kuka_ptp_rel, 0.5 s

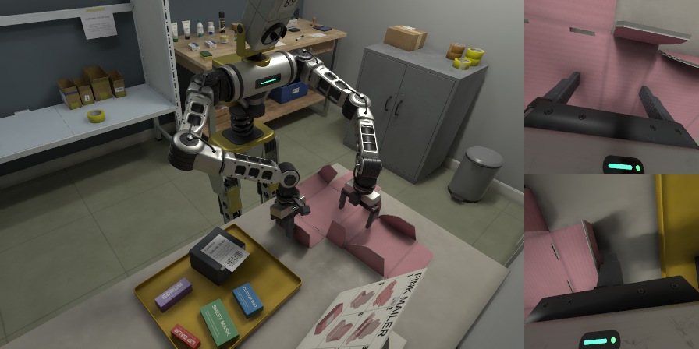R joints 81 46 -102 102 -112 69 -122, 475 -209 895, 21 -3 -98, 5 -100 4, 0. L joints 75 6 -91 51 -100 79 -44, 546 43 875, 0 0 -100, 100 -1 0, 106. Torso joints 467. Base. Camera 927 -754 1684, -58 53 -62, 65 76 4

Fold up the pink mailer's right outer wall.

R: PTP_REL {A1 -2.24, A2 -1.96, A3 -0.45, A4 -2.10, A5 -1.17, A6 -1.83, A7 0.76}
L: GRIP(106.0)
